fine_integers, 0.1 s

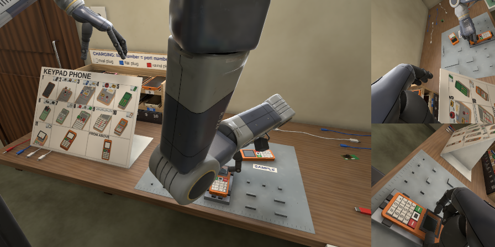R 357 -208 855, -1 0 -100, 0 100 0, 22, tips 17 21 107, 17 71 108, 6 44 64, -10 41 58, -22 41 52. L 429 196 1153, 0 0 -100, -42 91 0, 96, tips 15 12 123, 21 -106 124, 4 -106 125, -13 -107 122, -28 -104 102. Base. Camera -141 -245 1294, 83 25 -49, 29 -96 1
35707,-20799,85505,37,-31352,-6,2153,1661,2102,10672,1710,7109,10783,616,4401,6446,-1033,4141,5779,-2172,4090,5244,42893,19599,115269,6810,-30656,42,9600,1504,1202,12308,2110,-10566,12423,400,-10620,12530,-1255,-10688,12155,-2816,-10437,10222,0,0,0

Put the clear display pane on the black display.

35699,-20878,85069,107,-31346,-2,673,1629,2376,10538,1785,6564,10614,614,4402,6437,-1050,4159,5764,-2113,4011,5300,42884,19580,115273,6813,-30667,28,9600,1504,1202,12308,2110,-10566,12423,400,-10620,12530,-1255,-10688,12155,-2815,-10437,10222,-20,-13,-1
